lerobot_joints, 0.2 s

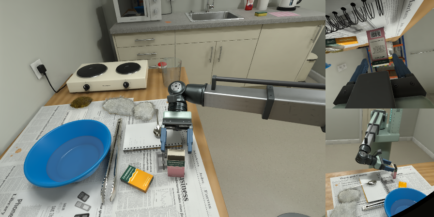R joints -65 85 127 165 67 -105 79, 182 740 97, -93 11 -35, -12 -99 0, 72. Camera -138 768 521, 78 1 -63, -3 -100 -5
{"j1.pos": -65.0, "j2.pos": 85.2, "j3.pos": 126.9, "j4.pos": 165.3, "j5.pos": 67.1, "j6.pos": -105.0, "j7.pos": 79.0, "grip.pos": 77}

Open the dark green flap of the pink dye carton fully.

{"j1.pos": -64.2, "j2.pos": 87.1, "j3.pos": 127.6, "j4.pos": 165.8, "j5.pos": 65.7, "j6.pos": -106.5, "j7.pos": 80.1, "grip.pos": 77}
